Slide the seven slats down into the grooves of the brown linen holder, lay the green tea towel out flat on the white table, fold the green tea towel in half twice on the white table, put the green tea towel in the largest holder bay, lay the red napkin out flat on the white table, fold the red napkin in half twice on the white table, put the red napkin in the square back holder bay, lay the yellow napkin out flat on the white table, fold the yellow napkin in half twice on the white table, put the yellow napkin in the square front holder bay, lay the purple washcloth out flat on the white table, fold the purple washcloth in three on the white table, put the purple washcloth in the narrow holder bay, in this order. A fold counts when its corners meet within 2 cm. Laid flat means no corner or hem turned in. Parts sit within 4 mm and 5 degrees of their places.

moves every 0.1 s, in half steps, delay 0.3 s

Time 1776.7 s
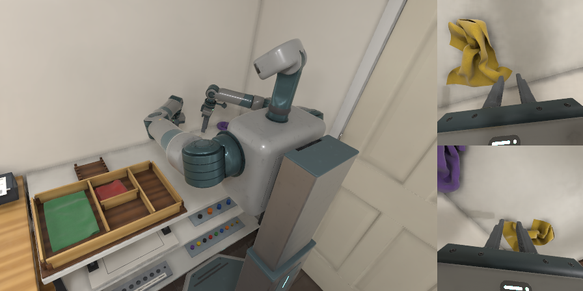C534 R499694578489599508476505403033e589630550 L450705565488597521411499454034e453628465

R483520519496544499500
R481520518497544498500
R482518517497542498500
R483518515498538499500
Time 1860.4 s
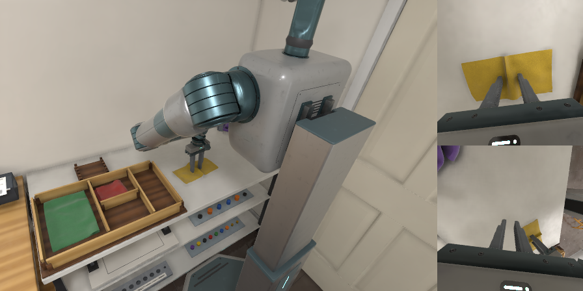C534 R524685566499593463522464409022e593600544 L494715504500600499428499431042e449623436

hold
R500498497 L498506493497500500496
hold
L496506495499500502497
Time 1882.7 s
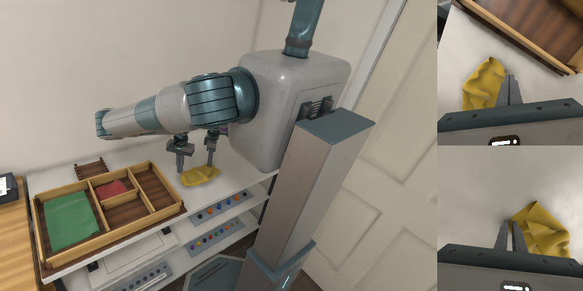C534 R513715519499600494493494400011e594623530 L474706486500600500402500522001e424607424

hold
R500502493497500500505
hold
R501502496499500502495
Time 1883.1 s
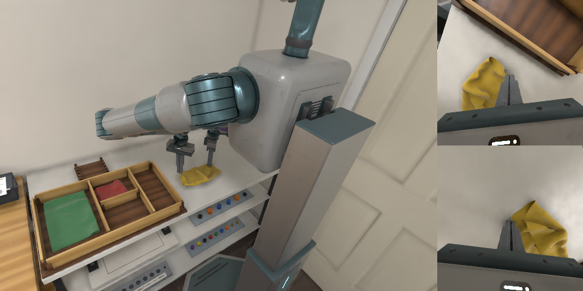C534 R513715518499600491493491401002e594623529 L474706486500600500402500522001e424607424

hold
hold
hold
hold
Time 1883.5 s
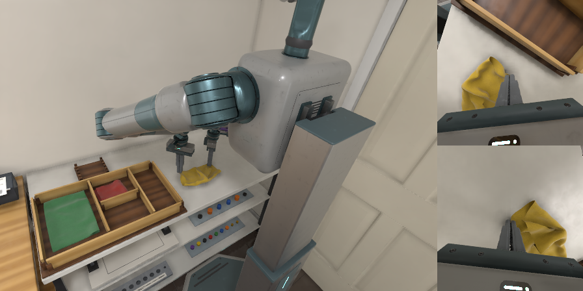C534 R512715517499600490493490401002e594623529 L474706486500600500402500522001e424607424

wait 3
R502496497501498498500 L500494500
R501488498503498500500 L500490500
R502472501506496499500 L499480502502502501500
R502458504510496500500 L499474502
R502448504511494498500 L498468503502504501500
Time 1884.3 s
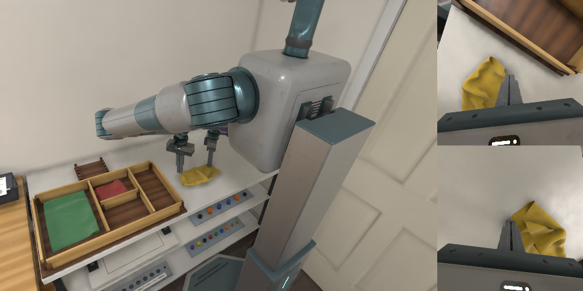C534 R513715517499600490494490401002e595623529 L474705486500600500402500522001e424607424

R502444507511492498500e494472521 L498464506499504502500
R502438511511490498500 L496460509499508502500
R501434516508486499500 L496454512499512502500
R498428519506484499500 L495446516500516500500
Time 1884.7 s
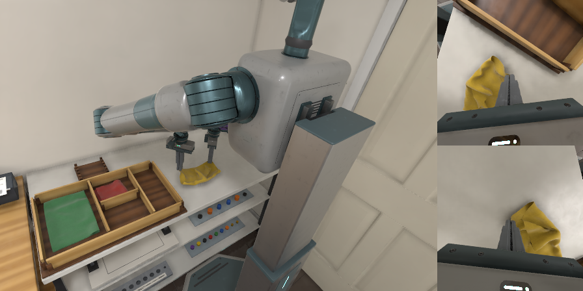C534 R513708517499600495497495400002e595621531 L474701487500600500403499523001e423605425

R497424520503480500500 L493440520500518500500
R495420524500478500500 L491436521500520500500
R496418525500476500500 L491434526500522500500
R495418526500476500500 L493434525500524500500
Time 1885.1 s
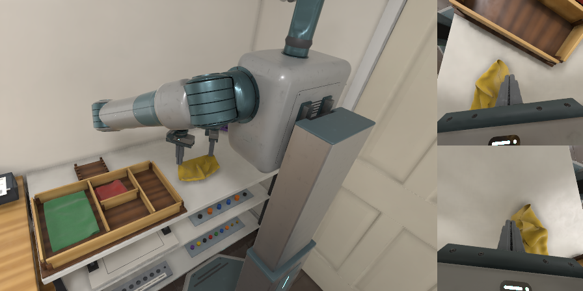C534 R512697520499600500505500400002e595616535 L473694490499600500405499530001e422601427

R495418526500476500500 L492434527500524500500
R495422526500476500500 L491436526500524500500e495450524
R493426530501476498500 L488436529500524500500
R490430533501476498500 L487438533500526500500
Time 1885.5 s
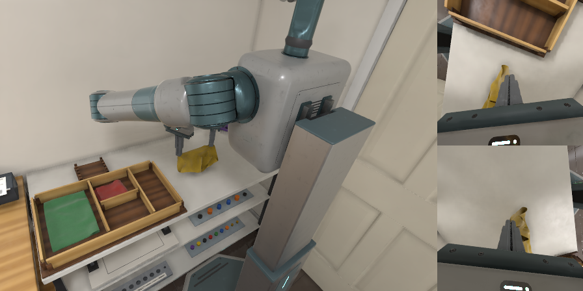C534 R511684525499600500518500402002e595608540 L472683494499600500409499542001e420594429

R488434536500474500500 L488438536500526500500
R488436539500474500500 L488438536500526500500
R488438539500474500500 L486438537500526500500
R488440539500474500500 L486440537500526500500
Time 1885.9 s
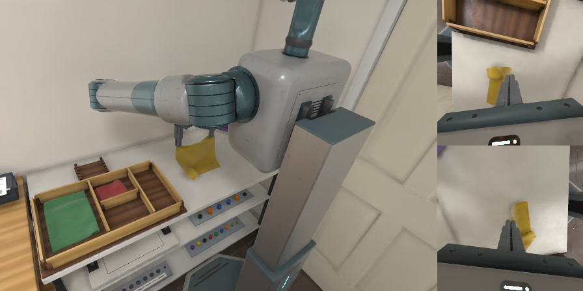C534 R510672530499600500532500405002e594601544 L470672499499600500416499555001e419585433

R488444539500474500500 L486444537500526500500
R488450539500476500500 L486450537500524500500
R488458539501478498500e483464512 L485456539502522501500
R486466537501482498500 L486464537502518501500
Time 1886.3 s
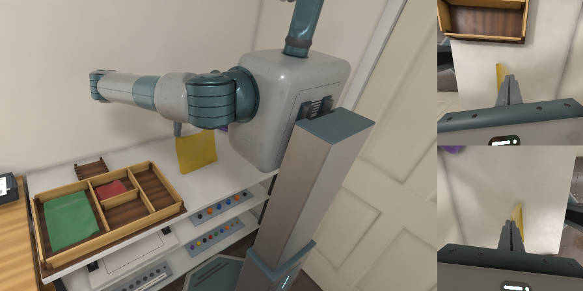C534 R508662537499600500546500411002e593594547 L467662506500600500426500567001e419579437

R486472535503484500500 L486470535502516501500
R489478527502486501500 L489478527500512500500
R493484520 L490484520500510500500
R496490509
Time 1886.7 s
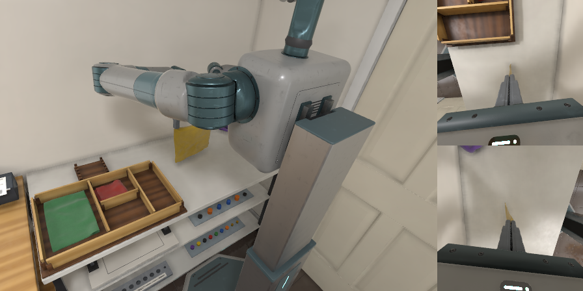C534 R505655544500600500557500418002e591588549 L465656513499600501435499576001e421574440

R499494502500498500500
hold
R500498497
hold
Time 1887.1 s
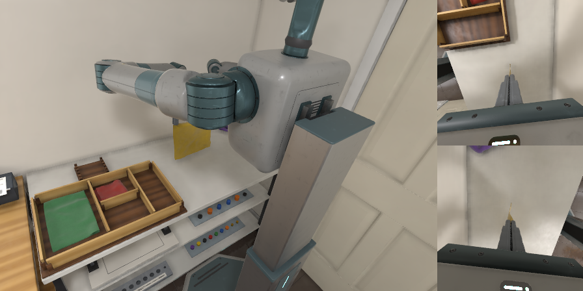C534 R504653548499600500561501421002e590585550 L463653516500600500439500579001e422572442

hold
hold
hold
hold
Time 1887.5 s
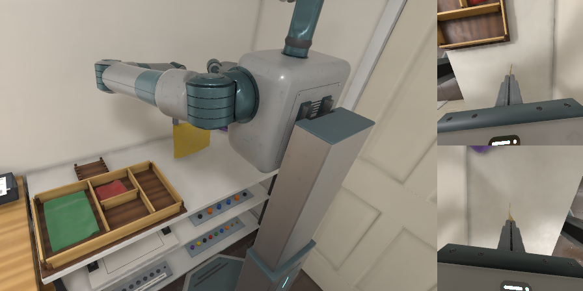C534 R504653548499600500561500421002e590585550 L463653516499600500439499579001e422572442

hold
hold
hold
hold
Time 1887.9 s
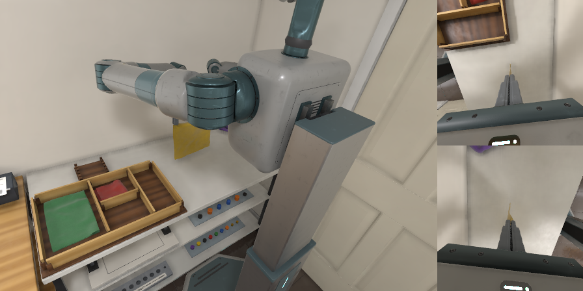C534 R504653548499600500561500421002e590585550 L463653516499600500439499579001e422572442

hold
hold
hold
hold
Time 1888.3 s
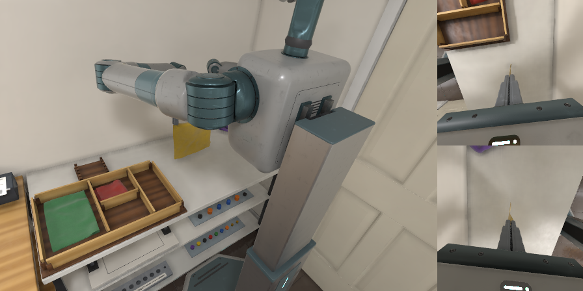C534 R504653548499600500561500421002e590585550 L463653516499600500439499579001e422572442

hold
R502502494 L504502495
R504508491502500501500 L506508492502500501500
R509516484503500502500 L511518486503500502500
R516524479505500504500 L516526479505500504500
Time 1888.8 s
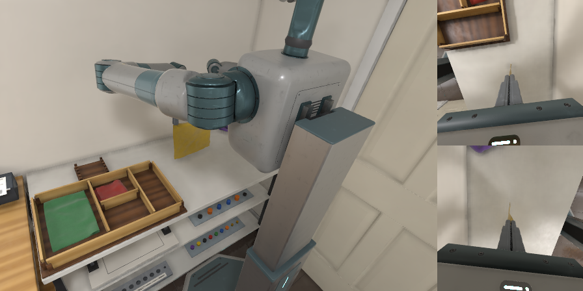C534 R504653548499600500561500421002e590585550 L463653516499600500439499579001e422572442

R520530470506498505500 L521532473506500505500e498516493
R525532467509500504500 L525534467508500506500
R526532462508500506500 L528534463510500507500
R526532459510500507500 L529534459510500507500
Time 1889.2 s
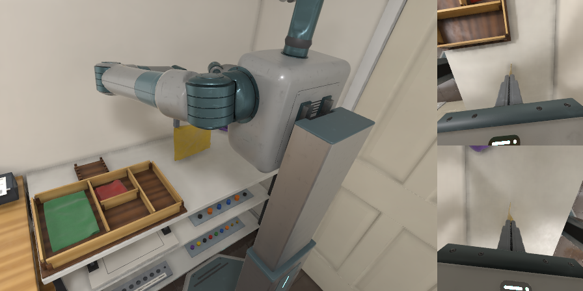C534 R505655546498600501561502421002e591587549 L465656515498600502439498579001e422573442

R527532458511500508500 L529532459512500507500
R530534457511500508500 L530532457512500507500
R530534457511500508500 L531534456511502508500
R530536457511500508500 L531536456511502508500
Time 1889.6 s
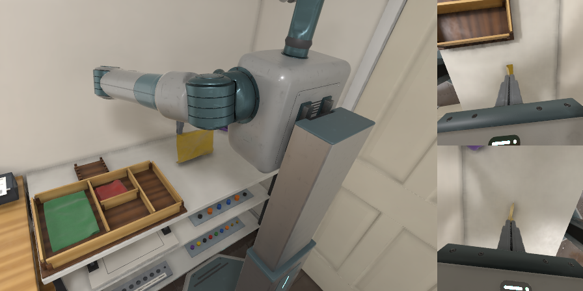C534 R509661541495600506561508421002e597591548 L469662510494600507439491579001e421577440

R530538457511500508500 L531538456511500508500
R530542457511500508500 L531540456511500508500
R530542457511500508500 L531542456511500508500
R532542459513500510500 L531542456511500508500
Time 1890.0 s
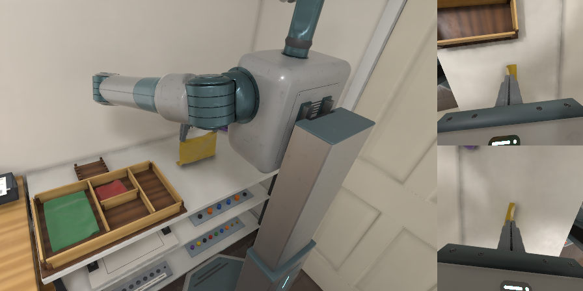C534 R515668533489598514560518422002e603596546 L475669502489598514440482578001e421581437

R532542459514498508500 L530542457513500510500e514540495
R531542456514498508500 L530540457513500510500e516540495
R530540457513500510500 L529540459513500510500e518542496
R527538458513500510500 L529540459511500508500
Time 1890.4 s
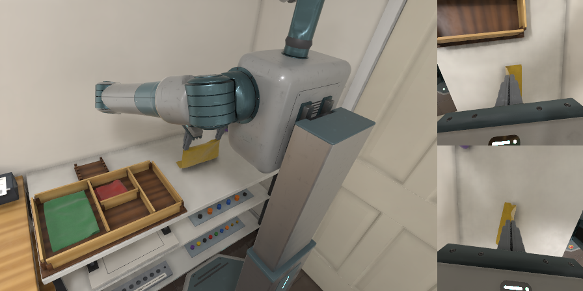C534 R520675527484597520559526423002e609601543 L480676495484597521441474577001e422588436

R528538461513500510500 L528540461511500508500
R528538461511500508500 L526540462513500510500
R528540461511500508500 L526540462514500508500
R528540461511500508500e521532473 L526540462513500510500
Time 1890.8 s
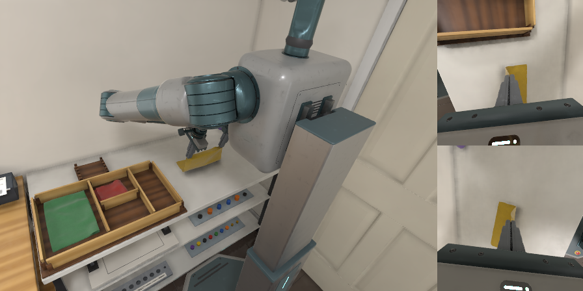C534 R525682520479594527557535426002e614608539 L485683489479594527443465574001e425595435

R526538462513500510500 L526538462511500508500
R526538462513500510500 L526538462511500508500
R526538462511500508500 L525538464511500508500
R525536464508500506500 L527538465
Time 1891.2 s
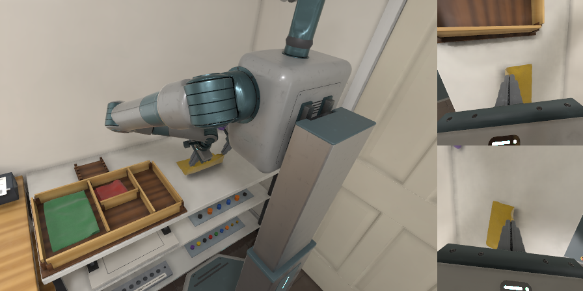C534 R530689514474591533555542428002e619614534 L489690483474590534445457572001e429604433

R524534465 L524536465505500504500
R523534467 L523534467e520530493
R521532469 L520534467
R520532470 L520532470498500499500
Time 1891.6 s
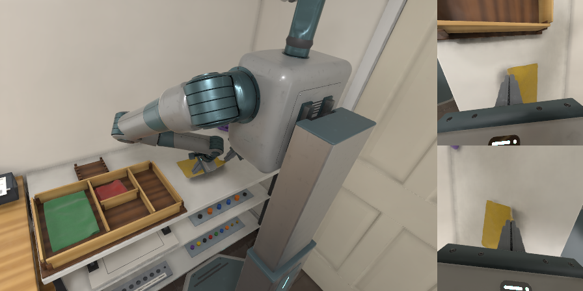C534 R534696508470587538553549431002e623620529 L494697477470587539447451569001e434613432

R520530470498500499500 L520532470
R520530470 L522530471
R520528470498500499500 L520528470498500499500
R520528470498500499500 L519526472
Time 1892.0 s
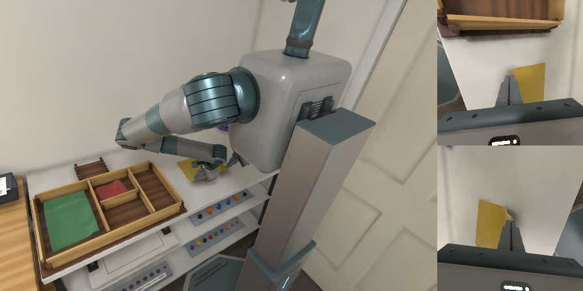C534 R538701503470587539553549431002e625623525 L497703472470587539447451569001e438618430

R519524472 L518522473498500499500
R517518475 L517518475
R513512480 L513512480
R508506486e497500500 L509508484
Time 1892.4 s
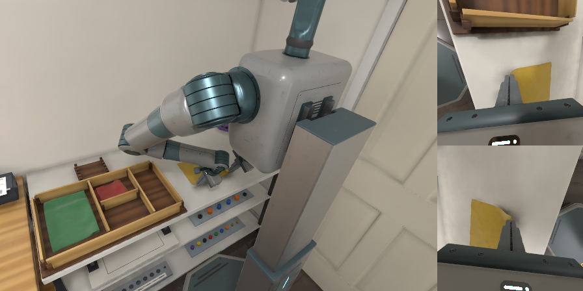C534 R541707499471588538554548430002e627626522 L501708468470588538446452569001e441623428

Re495498504
R504500495
hold
hold
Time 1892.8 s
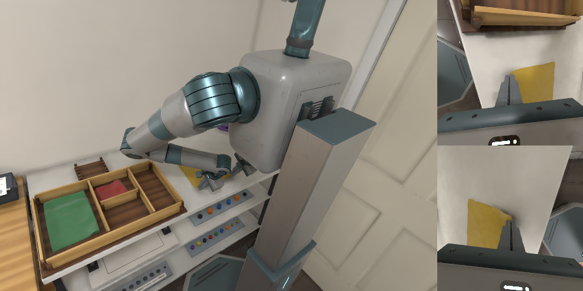C534 R544709496471588537553548430002e628627520 L503710465471588537446453570001e443625427

hold
hold
L500498497
hold
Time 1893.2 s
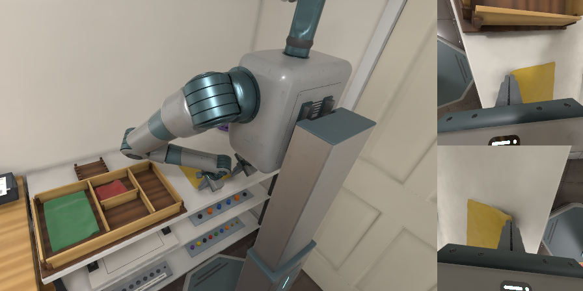C534 R544709496471588537554548430002e627627520 L503710465471588537446453570001e443626427

hold
Le498506489
Le498524460
Le500542434
L501500496e505554418
Le510556412
Le515554411
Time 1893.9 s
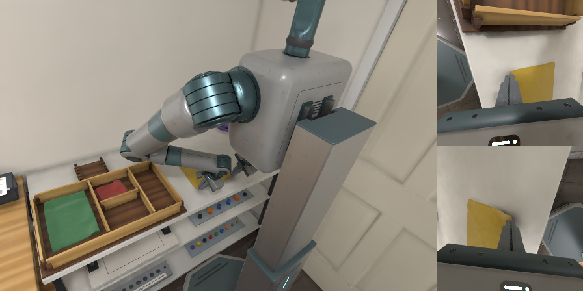C534 R544709496471588537554547430002e627627520 L503710465471588537446453570001e443627425

Le521552413
Le527550415
Le532550416
Le538548418
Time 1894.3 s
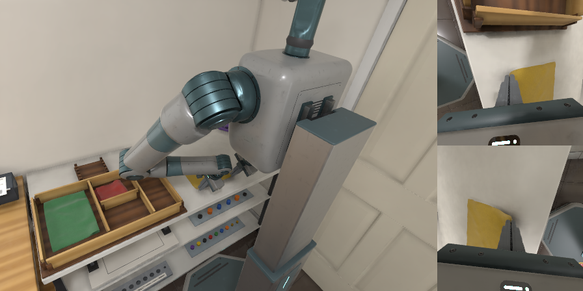C534 R544709496471588537554548430002e627627520 L503710465471588537446453570001e444636411

Le543544417
Le548542421
Le554538423
Le557538425
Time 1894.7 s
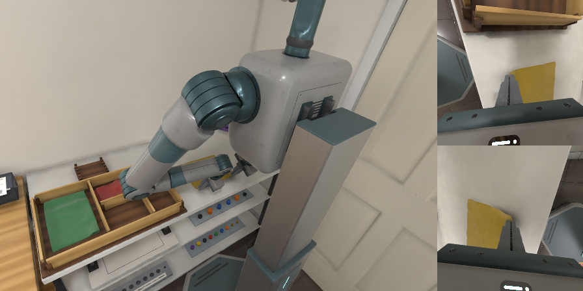C534 R544709496471588537554547430002e627627520 L503710465471588537446453570001e450644397

Le563534427
Le565532431
R498498499497496498500 L498498499503504500500e542518449
R498498499494492495500 L498496499502510497500e510506470
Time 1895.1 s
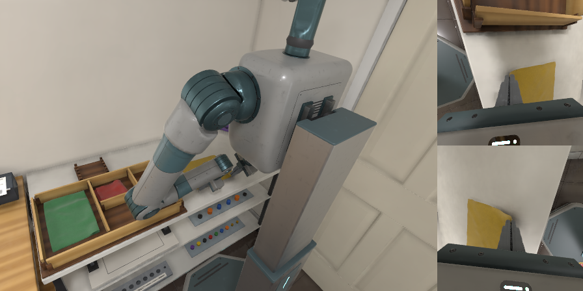C534 R544709496471588537554548430002e627627520 L503710465471588537446453570001e459651384

R498496499488484493500 L497494500499518494500e477492487
R498494499481478488500 L498492503499526492500
R498492499477474487500 L496490505498530489500
R500490497474470485500 L498490503498534486500
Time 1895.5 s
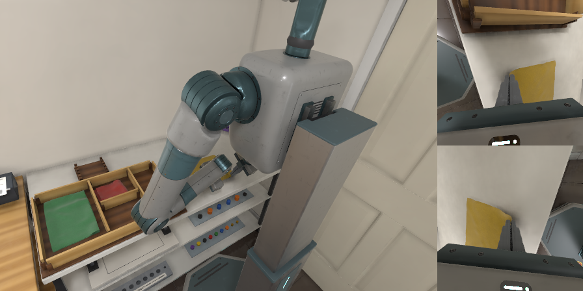C534 R544709496471589535556545431002e627626521 L503710465473589538448454572001e466655375

R501490496473468487500 L499490502497536485500
R504490495471468485500 L499490502497538485500
R504490495471468485500 L499490502497538485500
R504488498472468484500 L499488502497538485500
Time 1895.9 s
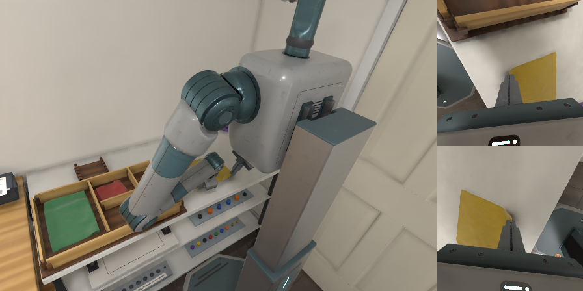C534 R544708496474595519570532436002e627619528 L503709466486590540458458580001e458652374

R501486498472468484500 L499488502497538485500
R501486498473468487500 L497488500497536485500
R500484500473474489500 L496486502498532483500
R499480504473482492500 L494482505497524480500
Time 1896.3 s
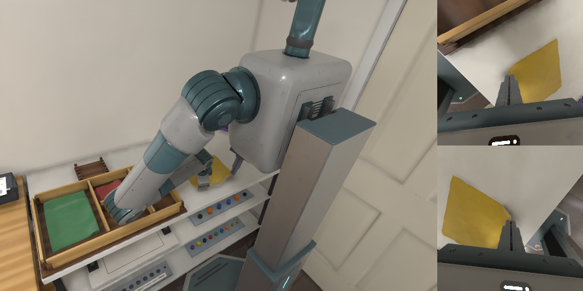C534 R544707495481598499583515446002e625610535 L503707466502592540474462589001e447646375

R496472509477496497500 L492474511500514477500
R492466514479508501500 L489468514501502473500
R488464516482518507500 L487462517502492471500
R486462522484524508500 L484462521503486472500
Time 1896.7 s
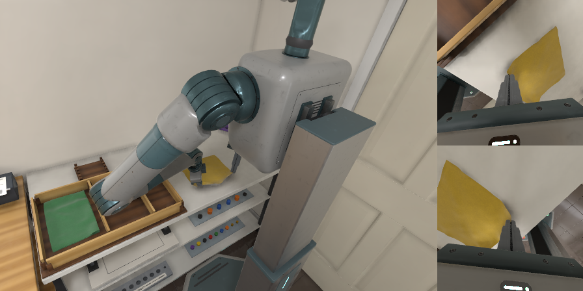C534 R544705496488598483590503457002e620602541 L502705467516592537486465593001e438639376

R483464525487528507500 L483462525502480474500
R483466529490530507500 L481466528504478475500
R480468530490530507500 L479468531504474475500
R480470533491530508500 L477472533504472478500
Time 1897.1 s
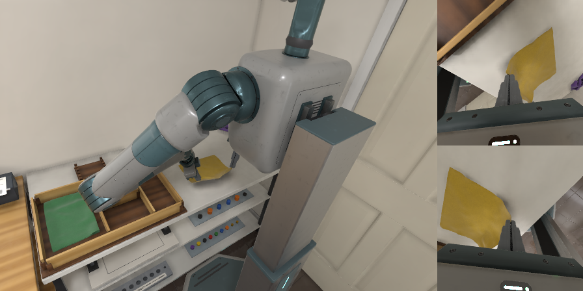C534 R542699499485595473587500450002e624597542 L500700470530588538479467592001e432634374

R477474533491528508500 L477476533501470478500
R477478533493528510500 L479478534497472480500
R479484534494526508500 L479482534490478480500
R480488533494524508500 L480486533482484481500
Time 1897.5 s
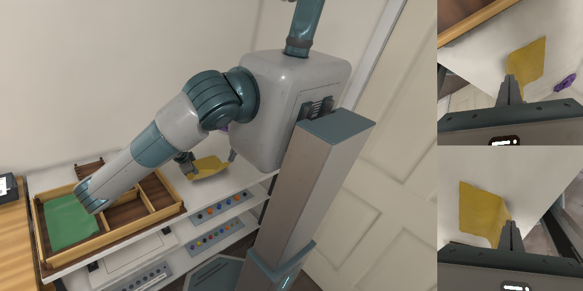C534 R538693505475592471575500434002e629594542 L496694476536582545459470586001e430633372

R480490530492522507500 L479490531473490479500
R480494530491520506500 L480494530469494479500
R480496530486518502500 L480496530467496477500
R481500528480514497500e477496510 L481498528467498477500
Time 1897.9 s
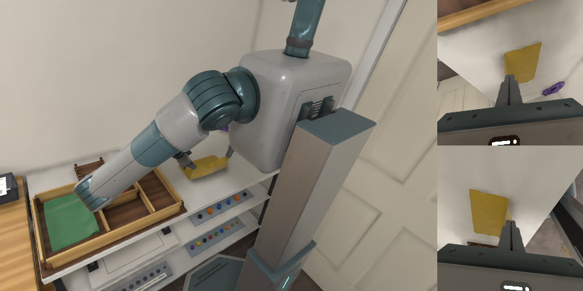C534 R535691511466590471565500424002e632592541 L492691482540580545446481582001e430632374

R483502529473510492500 L481498528467498477500
R480504530467508487500 L480500530467498477500
R478504529467510487500 L479504531469492481500
R474504531471514488500 L479506531471488485500
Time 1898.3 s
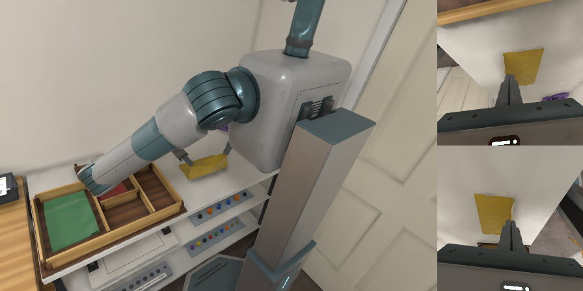C534 R531691516463587466557492418002e632592542 L489691487550581530443505582001e427629385

R477510530483522489500 L480510533476480495500
R479512531492528491500 L479514531480476503500
R483512525498526493500 L483512525487476507500
R488510519501522496500 L487510517491480506500
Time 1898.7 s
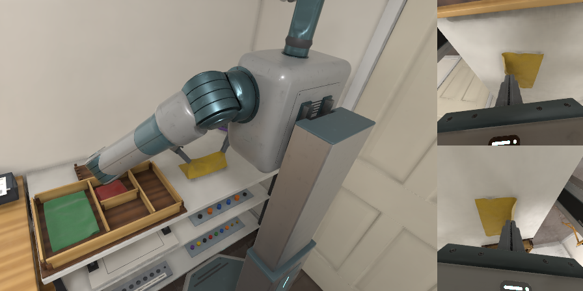C534 R528692521467582454552475418002e625594543 L485692492557580519441523578001e428628396

R493506510 L493506510
L495502504
hold
hold
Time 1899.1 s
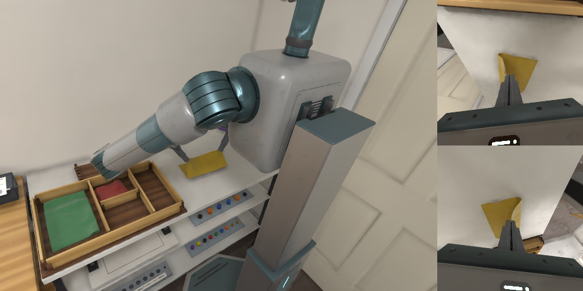C534 R525694526463582456537470412002e622596543 L482695497553582519431530566001e429627401

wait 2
R500500500498502496500 L499500502497498500500
R496504505495504494500 L496504505493496500500
R493510512493506490500 L493510510487494497500
R489516517490510487500 L487514513484492495500
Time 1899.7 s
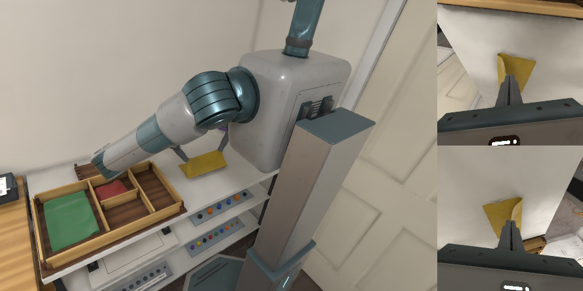C534 R525695526463582457536470411002e622596543 L482695498553583519430530565001e430627402

R489520522488512483500 L485516516479488494500
R489522522486514479500 L484518518476486495500
R487522520484516478500e439514504 L485520516475482493500
R488522519484520478500e440514502 L488522516472480494500
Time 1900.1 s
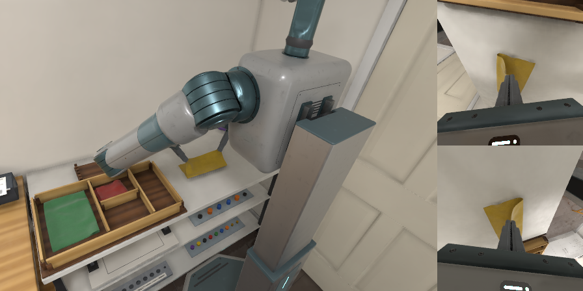C534 R524697528466583455531465412002e619597543 L481697499554583516429535561001e431627405

R489524517483522477500 L488524516472478494500
R491524516483524477500 L489524514470476493500
R491524516483524477500 L492524511472476494500
R492522514485522476500 L491524508474478495500
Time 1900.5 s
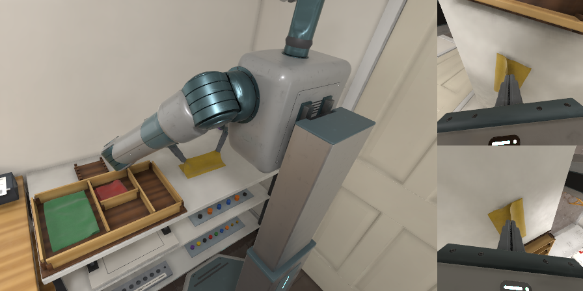C534 R522701532471582450518454413002e610599544 L478700502556582509425546548001e434627413

R492522511489516479500 L491524508475484496500
R494522508491512483500 L492522507478488496500
R495522506493508487500 L494522505482492497500
R496520505493506490500 L496520502486496499500
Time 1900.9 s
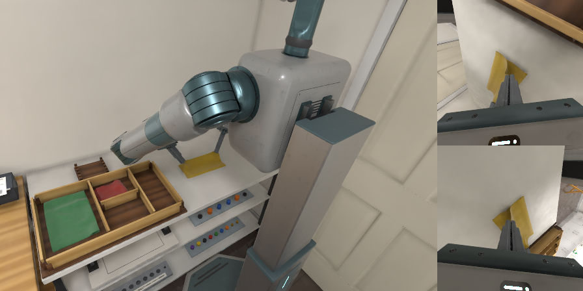C534 R520705535475580446500444417002e602603543 L476705505559581503422556529001e439626421

R496518502 L498518503
R499516502498502496500 L497514500496498502500
R500512497 L498512499
R501508498 L500508497
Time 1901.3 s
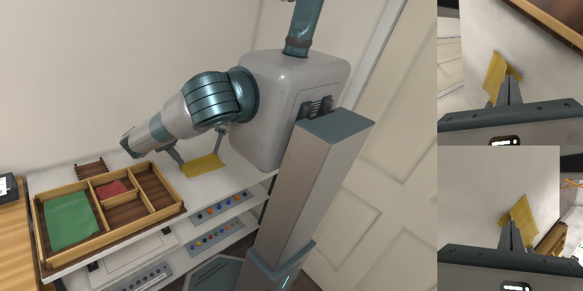C534 R519709537479579442490440421002e594606541 L475709506561579497422560518001e444625429

R500504497
hold
hold
L500498497
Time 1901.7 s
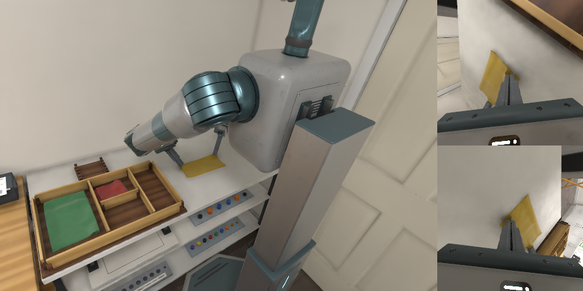C534 R519712537480579442488439422002e591608540 L475711507561579496422560516001e446624431

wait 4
R498496499 L498498499501500498500
R497496500 L496496499
R497496500 L494496501
R497496500 L493496500
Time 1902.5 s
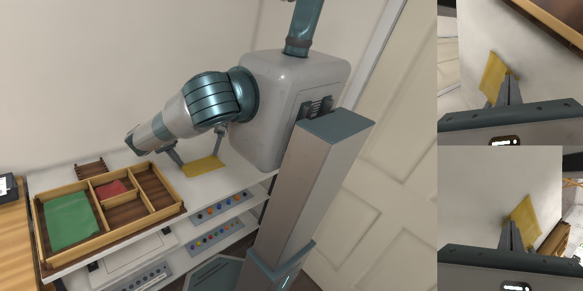C534 R519712537480579442488439422002e591608540 L475712507560580496422560517001e446624432

R497496500 L494498501
L494498501
R498496499 L496498499498500499500
R498496499
